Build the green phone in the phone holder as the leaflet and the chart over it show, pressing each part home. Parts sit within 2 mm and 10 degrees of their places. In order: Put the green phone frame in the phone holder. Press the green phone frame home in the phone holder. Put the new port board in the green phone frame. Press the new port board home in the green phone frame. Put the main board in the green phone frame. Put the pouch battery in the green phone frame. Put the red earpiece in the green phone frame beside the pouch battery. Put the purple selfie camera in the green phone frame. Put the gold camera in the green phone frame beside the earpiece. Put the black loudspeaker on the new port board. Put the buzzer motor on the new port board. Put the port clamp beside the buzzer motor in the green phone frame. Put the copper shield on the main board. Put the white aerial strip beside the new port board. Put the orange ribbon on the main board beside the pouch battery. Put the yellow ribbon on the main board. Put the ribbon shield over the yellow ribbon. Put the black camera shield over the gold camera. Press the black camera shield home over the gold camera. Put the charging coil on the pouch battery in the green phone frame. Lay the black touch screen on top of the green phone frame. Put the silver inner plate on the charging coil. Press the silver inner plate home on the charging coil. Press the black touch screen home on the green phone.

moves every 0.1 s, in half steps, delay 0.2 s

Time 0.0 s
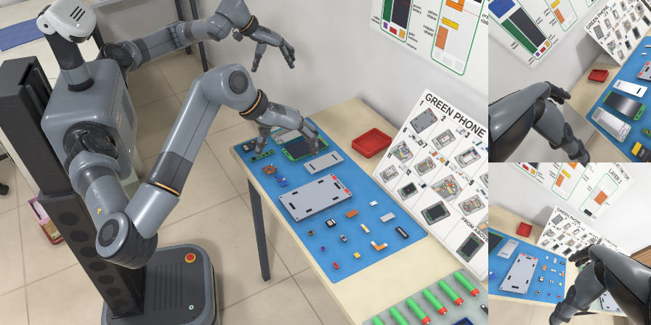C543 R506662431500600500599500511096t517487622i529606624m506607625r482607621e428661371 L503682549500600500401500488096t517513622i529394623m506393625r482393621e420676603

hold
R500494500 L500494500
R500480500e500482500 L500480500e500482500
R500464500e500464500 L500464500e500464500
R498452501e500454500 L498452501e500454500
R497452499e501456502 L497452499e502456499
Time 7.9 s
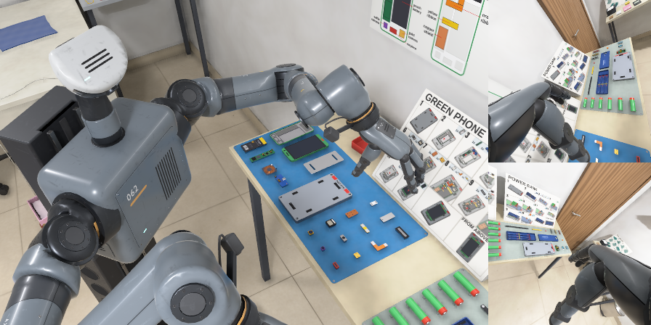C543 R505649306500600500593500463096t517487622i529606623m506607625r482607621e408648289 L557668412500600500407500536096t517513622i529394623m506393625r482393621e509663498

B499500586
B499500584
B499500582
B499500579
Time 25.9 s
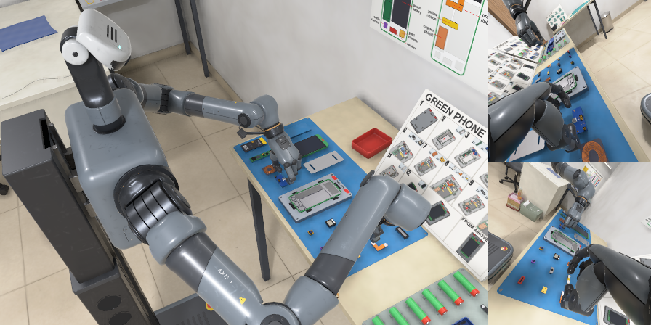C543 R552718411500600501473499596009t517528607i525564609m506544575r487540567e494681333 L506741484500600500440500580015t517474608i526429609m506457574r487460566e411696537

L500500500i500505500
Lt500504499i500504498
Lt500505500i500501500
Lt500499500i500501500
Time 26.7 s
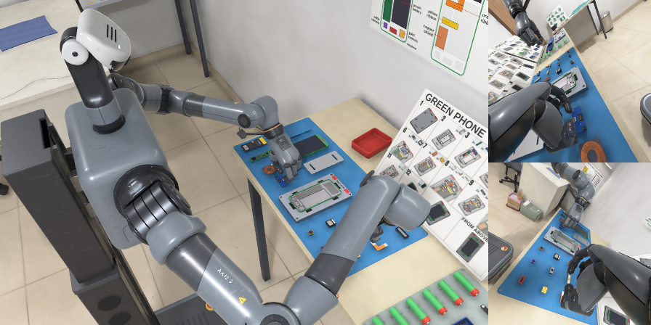C543 R552718411500600500473500596009t517528607i525564609m506544575r487540567e494681333 L506741484500600500440500580003t518468607i525442607m506456574r487460566e411696537

L500506500
L498512501
L498512501
L500510500
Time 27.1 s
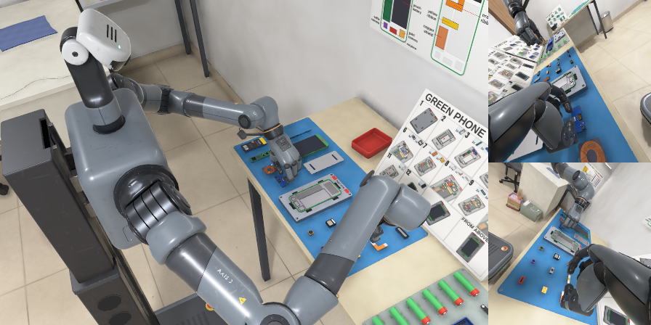C543 R552718411500600500473500596009t517528607i525564609m506544575r487540567e494681333 L506742484500600500440500580005t517469607i525439609m506457575r487460567e410696537

hold
L500502500
hold
hold
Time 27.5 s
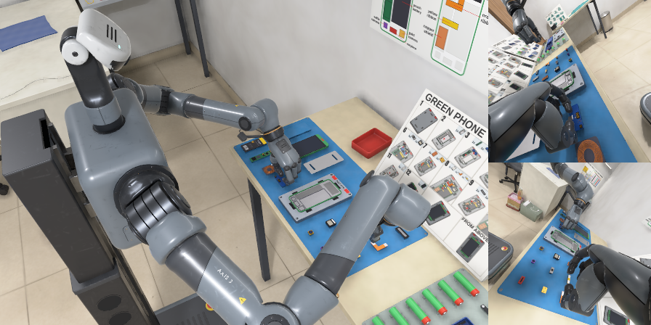C543 R552718411500600500473500596009t517528607i525564609m506544575r487540567e494681333 L506744484500600500440500580005t517469607i525439609m506457575r487460567e410697537

Lt500498500i500501500
Lt500494500i499505500
hold
Li499505500
Lt500497500i499506499
Lt500501500i500503500
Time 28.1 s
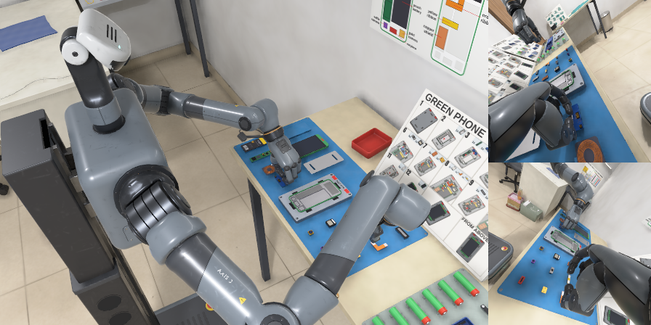C543 R552718411500600500473500596009t517528607i525564609m506544575r487540567e494681333 L506744484500600500440500580000t517464607i525443609m506457575r487460567e410697537

Lt501500499i500502498m500500499
Lt501497497i500504496m500500497r500500497
Li500503497
Lt501495498i500504498m500500497r500500497
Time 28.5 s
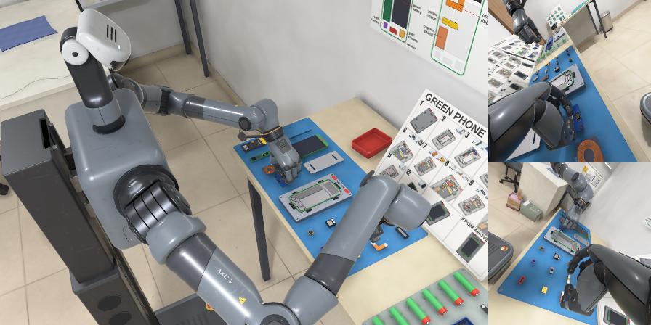C543 R552718411500600501473500596009t517528607i525564609m506544575r487540567e494681333 L506744484500600500440500580000t517465608i525445609m506456575r487460567e410697537

Lm500500497r500500497
Lm500500497r500500497
Lm500500497r500500497
hold
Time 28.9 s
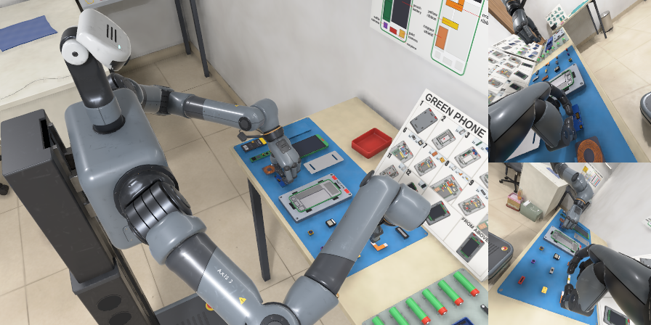C543 R552718411500600500473500596009t517528607i525564609m506544575r487540567e494681333 L506744485500600500440500580000t517464607i525445609m506456570r487460562e410697537

Lm500500497r500499497
hold
Lm500500497r500499498
L500498500
L500492500m500499498r500499499
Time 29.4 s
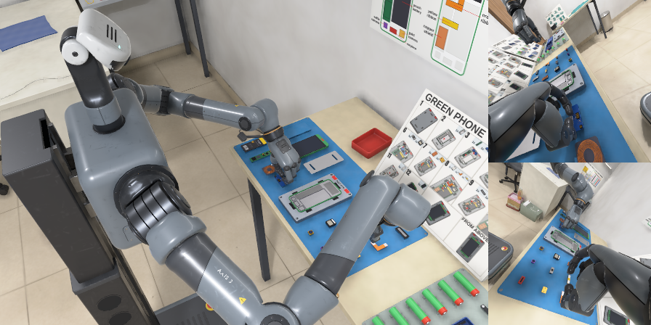C543 R552718411500600500473500596009t517528607i525564609m506544575r487540567e494681333 L506744485500600500440500580000t517464607i525445609m506456567r487459558e410697537

L507482496
L516474493
L544474483
L574478472
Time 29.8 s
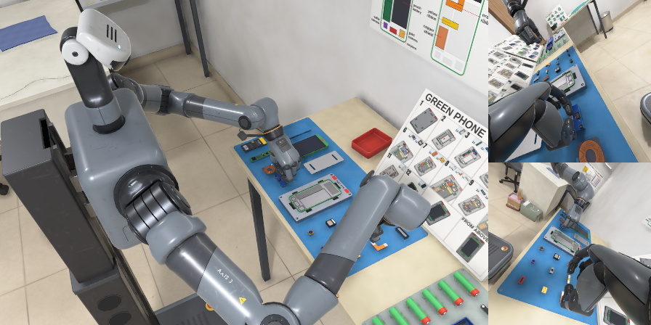C543 R552718411500600500473500596009t517528607i525564609m506544575r487540567e494681333 L506742484500600500440500580000t517464607i525445609m506456564r487458557e411696537

L597486463
L608494459
L605500461
L591502465
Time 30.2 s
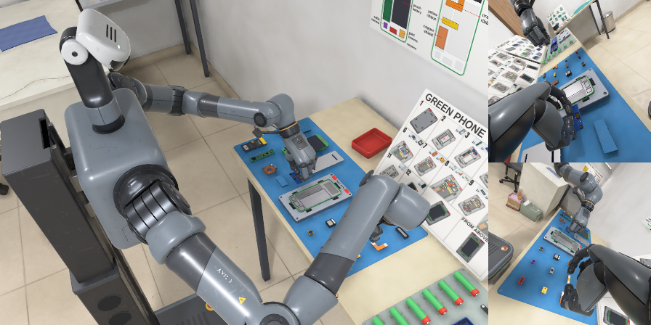C543 R552718411500600500473500596009t517528607i525564609m506544575r487540567e494681333 L521738479499600500440500580000t517464607i525445609m506455564r487458557e426696532

L565506476
L540508485
L520508495
hold
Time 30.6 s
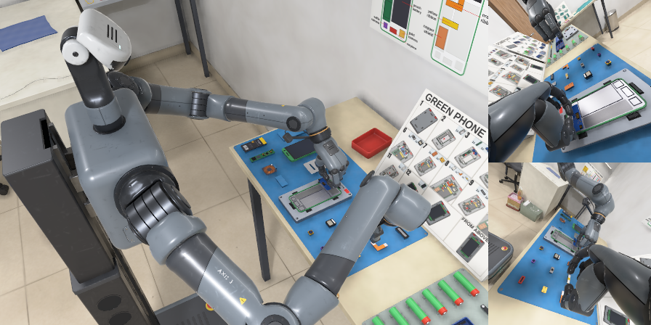C543 R552718411500600500473500596009t517528607i525564609m506544575r487540567e493681333 L540738471499600500440499580000t517464607i525445609m506455564r487458557e444693521

hold
hold
hold
L500502500
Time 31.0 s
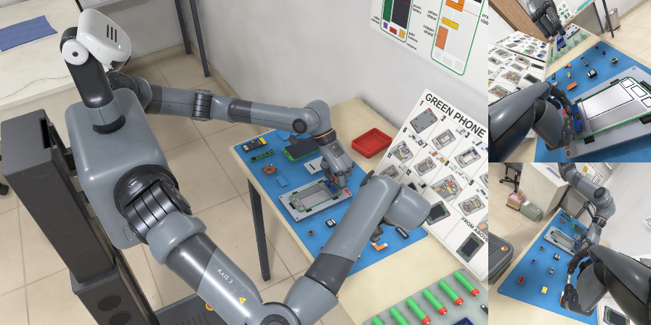C543 R552718411500600500473500596009t517528607i525564609m506544575r487540567e494681333 L542739471500600500440500580000t517464607i525445609m506455564r487458557e446693519

hold
hold
hold
L500504500498500501500
L500508500495502503500
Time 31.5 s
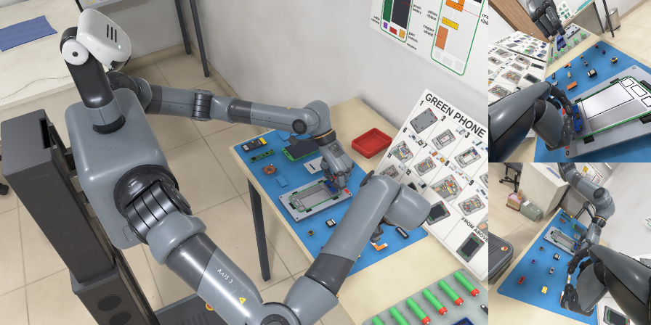C543 R552718411500600500473500596009t517528607i525564609m506544575r487540567e494681333 L542739471500600500440500580000t517464607i525445609m506455564r487458557e445693519

L500510500
L500508500
L498506501
L498504501
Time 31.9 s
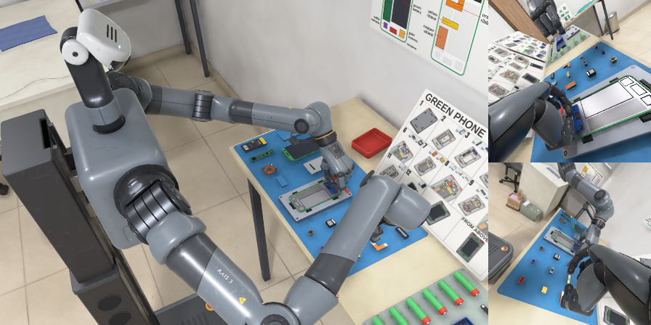C543 R552718411500600500473500596009t517528607i525564609m506544575r487540567e494681333 L542741471499600498441501580000t517464607i525445609m506455564r487458557e446693519

hold
hold
Lt501498499i500503499
Lt500499500i500501500
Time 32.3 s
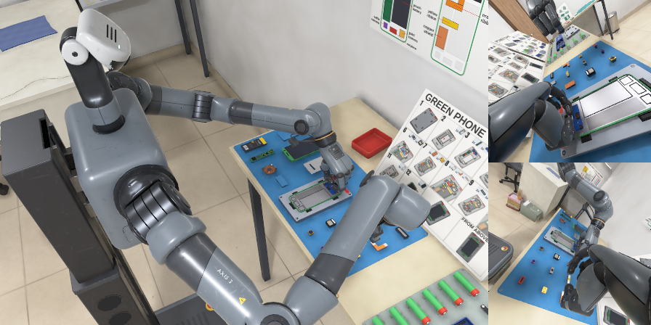C543 R552718411500600501473500596009t517528607i525564609m506544575r487540567e494681333 L542742471499600498441501580000t517464607i525445609m506455564r487458557e446693519

Lt500501500i500499500
Lt500502500i500498500
Lt500503500i500497500
Lt500501500i500497500m500501504r500501503
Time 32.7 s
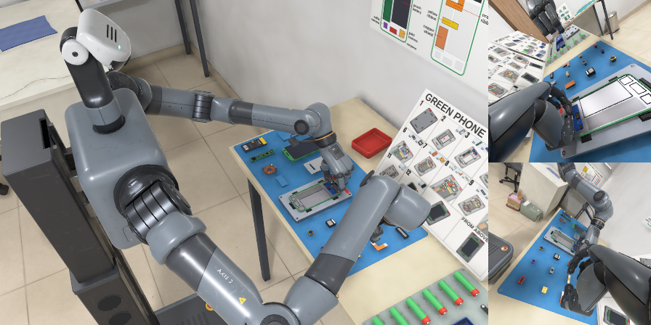C543 R552718411500600501473500596009t517528607i525564609m506544575r487540567e494681333 L542742471499600498441501580000t517464607i525445609m506455564r487458557e446693519

Lm500501505r500501505
Lm500500506r500502506
Lm500500506r500501505
Lm500500505r500501504
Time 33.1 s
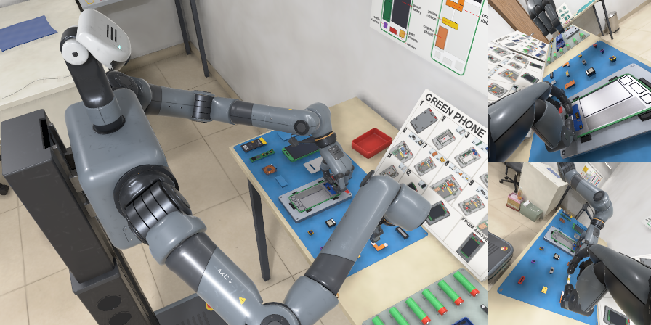C543 R552718411500600500473500596009t517528607i525564609m506544575r487540567e494681333 L542742471499600498441501580001t517466607i525441609m506456568r487459561e446693519

L500496500r500500503
L500490500m500500502
L501488495
L505494485
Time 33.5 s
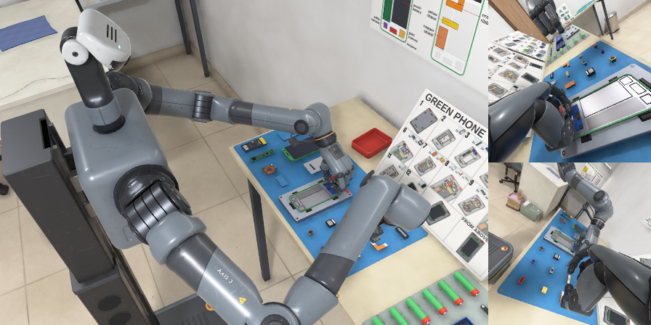C543 R552718411500600500473500596009t517528607i525564609m506544575r487540567e494681333 L542741471499600498441501580001t517466607i525441609m506456574r487460566e446693519

L508502482
L505506488
L501510497
L498514501
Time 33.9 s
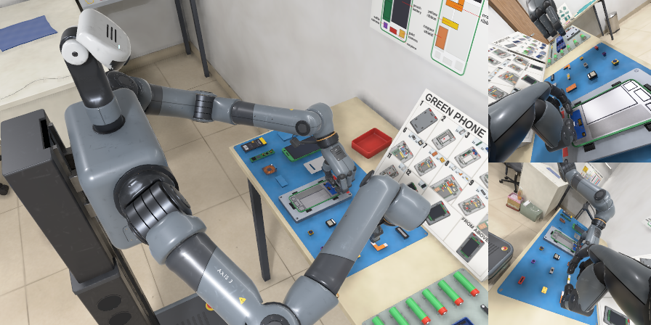C543 R552718411500600500473500596009t517528607i525564609m506544575r487540567e494681333 L543741468499600498441501580001t517466607i525441609m506456575r487460566e447693518

L498514501
hold
L500504500t500501502
L500490500
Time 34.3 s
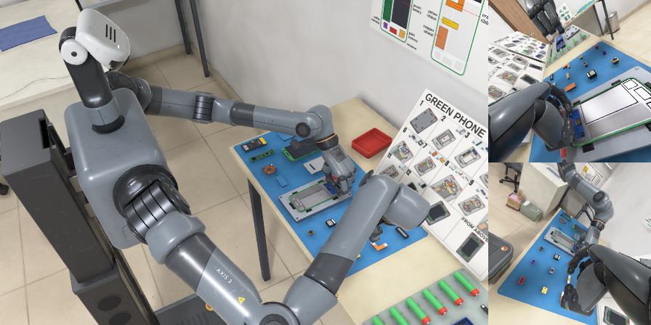C543 R552718411500600500473500596009t517528607i525564609m506544575r487540567e494681333 L543742468499600498440501580000t517465606i525441609m506456575r487460566e447693517

L500480500
L498478501
L498486501
hold
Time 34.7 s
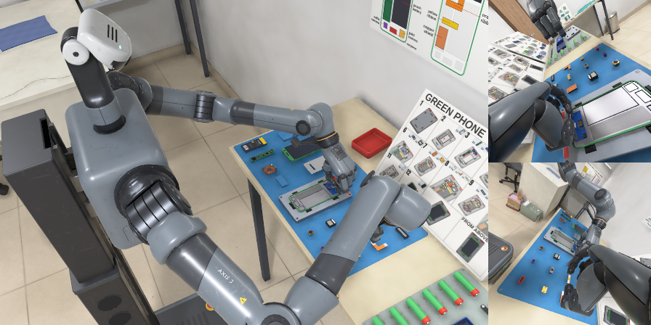C543 R552718411500600500473499596009t517528607i525564609m506544575r487540567e494681333 L543739468498600498441501580001t517466608i525441609m506456575r487460566e447693517

hold
hold
L489490509500490500500
L475482520500478500500
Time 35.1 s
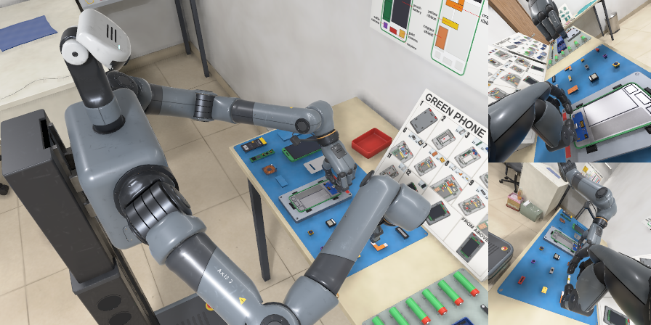C543 R552718411500600501473500596009t517528607i525564609m506544575r487540567e494681333 L543738468499600498441501580001t517466608i525441609m506456575r487460566e447692518

L453484538500464500500
L435490555500452500500
L422496568501440502500
L415498572501434502500
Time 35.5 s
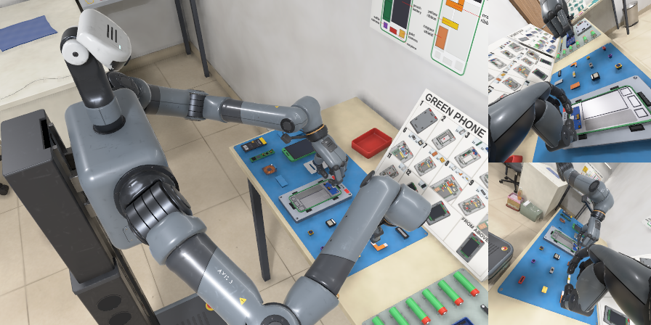C543 R552718411500600501473499596009t517528607i525564609m506544575r487540567e493681333 L536735474499600498426501567001t517466608i525441609m506456575r487460566e440695523

L415500572501432502500
L415500572503430501500
L416502573503430501500
L414502574503430501500
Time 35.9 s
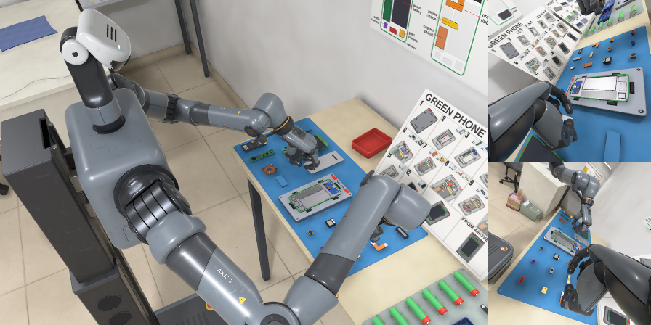C543 R552718411500600501473499596009t517528607i525564609m506544575r487540567e494681333 L519735489500600498403501525001t517466608i525441609m506456575r487460566e416701531

L414502574502430503500
L417504572502432503500
L427516565504438502500
L440526552503446501500
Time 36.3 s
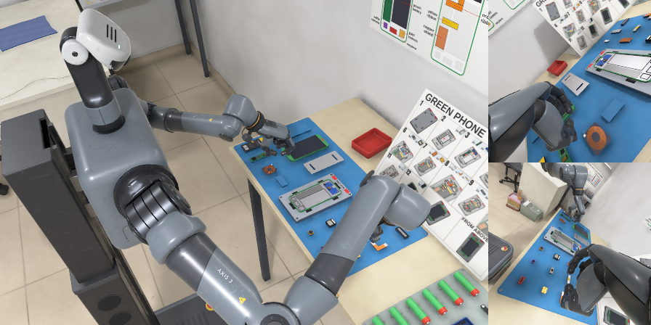C543 R552718411500600501473499596009t517528607i525564609m506544575r487540567e494681333 L501735505501600499404500473001t517466608i525441609m506456575r487460566e395705530

L461528532501462502500e469508483
L481524518501476502500
L493516509502488503500
L499508503
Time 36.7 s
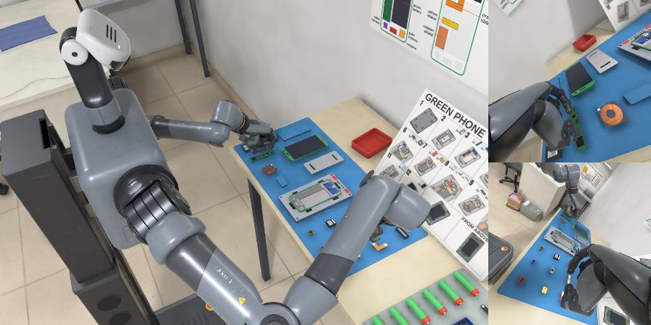C543 R552718411500600501473499596009t517528607i525564609m506544575r487540567e494681333 L490739514501600500418501443001t517466608i525441609m506456575r487460566e383708525

L500502500
L499502498500500500500
hold
hold
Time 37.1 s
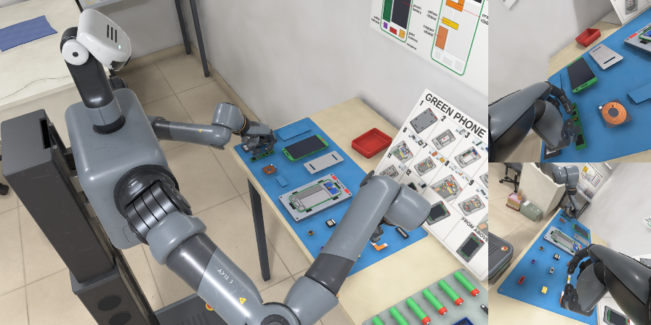C543 R552718411500600501473500596009t517528607i525564609m506544575r487540567e494681333 L489741515500600500420500440001t517466608i525441609m506456575r487460566e383708525

hold
L500506500
L499512498
L499514498
L500512500
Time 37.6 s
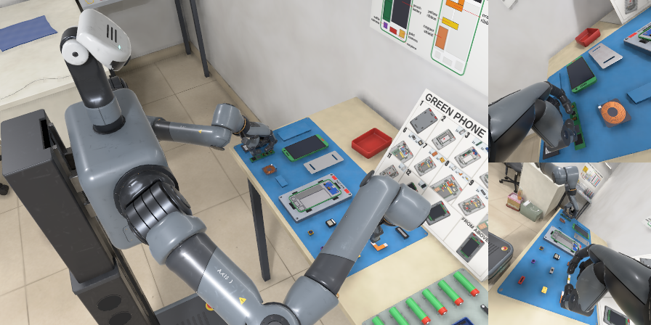C543 R552718411500600500473500596009t517528607i525564609m506544575r487540567e494681333 L489742515500600500420500440001t517466608i525441609m506456575r487460566e383708525

L500508500
L500504500
hold
Lt500501500
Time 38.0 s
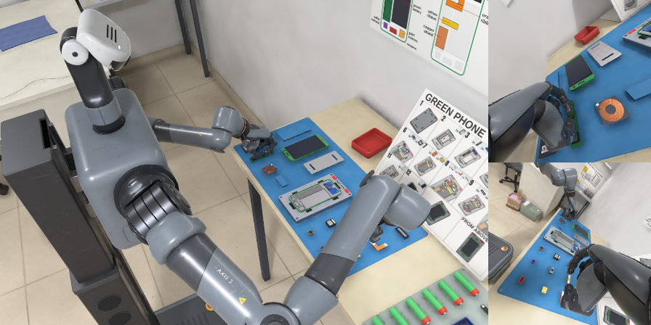C543 R552718411500600501473500596009t517528607i525564609m506544575r487540567e494681333 L489744514500600500420500440001t517466608i525441609m506456575r487460566e383709524

hold
L500502500502500499500t500501500
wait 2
Lt500498500i500503499
Lt500496500i499506499
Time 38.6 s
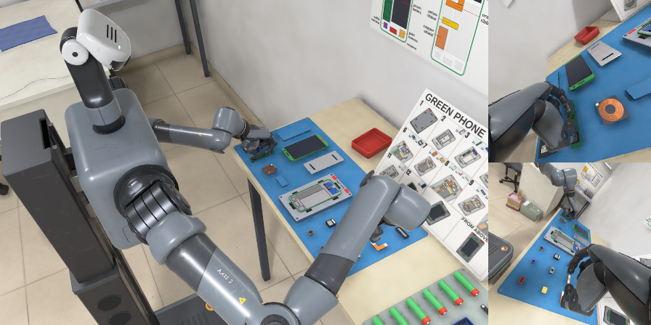C543 R552718411500600501473500596009t517528607i525564609m506544575r487540567e494681333 L489744514500600501420501440001t517466607i525441609m506456575r487460566e382709524

hold
Lt500496500i500499500
Lt500497500i500498500
Lt500501500i500501500
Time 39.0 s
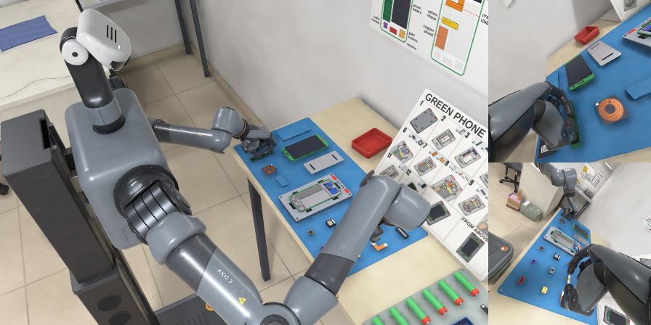C543 R552718411500600501473500596009t517528607i525564609m506544575r487540567e494681333 L489744514500600501420501440000t517463607i525445609m506456575r487460566e382709524

Lt501499499i500505499m500500498r500500499
Lt501498498i500506497m500500497r500500497
Lm500500497
Lt501496498i500505498m500500497r500500497
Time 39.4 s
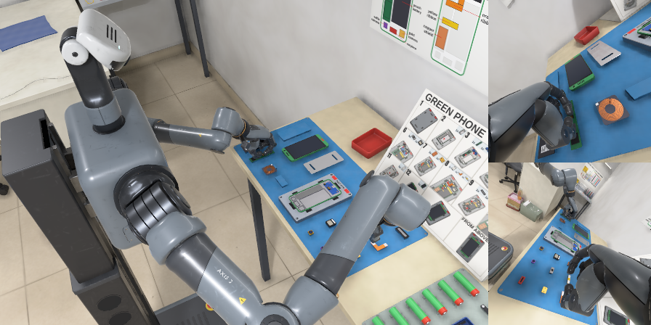C543 R552718411500600501473500596009t517528607i525564609m506544575r487540567e494681333 L489744514500600501420501440000t517462607i525446609m506456574r487460566e382709524

Lm500500497r500500497
Lm500500497
Lm500500497r500500497
L500496500
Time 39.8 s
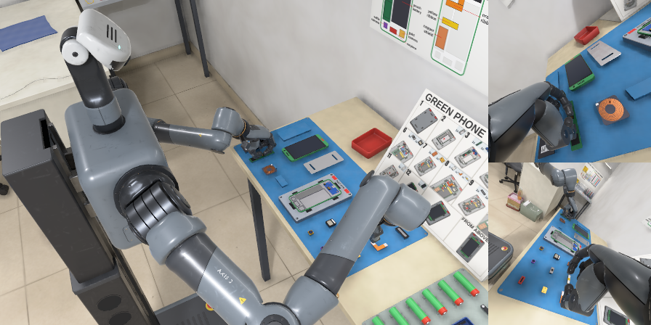C543 R552718411500600500473500596009t517528607i525564609m506544575r487540567e494681333 L489744515500600501420501440000t517463607i525447609m506456570r487460562e382709524

L501488497m500500497r500499497
L508478490
L519472477m500500497r500499498
L538474450
